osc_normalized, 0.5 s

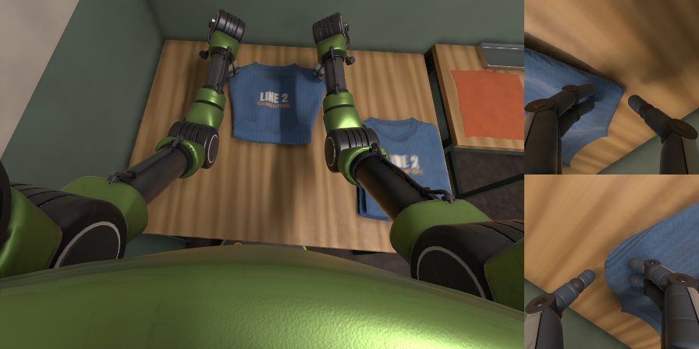R 768 -179 52, 11 0 -99, -78 62 -8, 42, tips 0 -30 145, 12 29 147, -12 29 147. L 759 181 52, 10 0 -99, 79 61 8, 41, tips 0 30 146, 12 -29 147, -12 -29 147. Base. Camera 91 4 743, 34 3 -94, 7 -100 0

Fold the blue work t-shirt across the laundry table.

[0.000, 0.000, -0.005, 0.000, 0.000, 0.000, 0.34, 0.000, 0.000, 0.000, 0.000, 0.000, 0.000, 0.000, 0.000, 0.000, -0.002, 0.000, 0.002, 0.000, 0.000, 0.000, 0.34, 0.000, 0.000, 0.000, 0.000, 0.000, 0.000, 0.000, 0.000, 0.000, 0.000, 0.000, 0.000]
